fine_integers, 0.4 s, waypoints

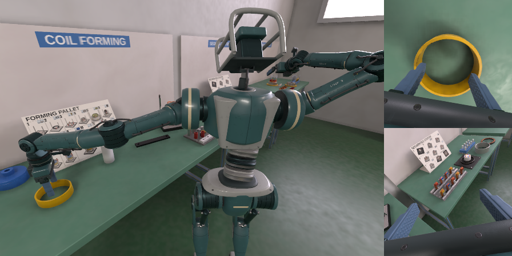R 403 -321 444, 89 0 -47, 1 -100 0, 110. L -118 780 56, 1 0 -100, -88 -47 -1, 78. Base. Camera -680 226 599, 90 -3 -43, -2 -100 2
40255,-32082,44439,-26880,-87,-16234,11000,-11789,78005,5583,-26863,16149,-82,7813,0,0,0

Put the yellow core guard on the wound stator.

40261,-32072,44444,-26879,-87,-16236,11000,-11796,78100,4101,-26855,16150,-66,11000,13,-10,1
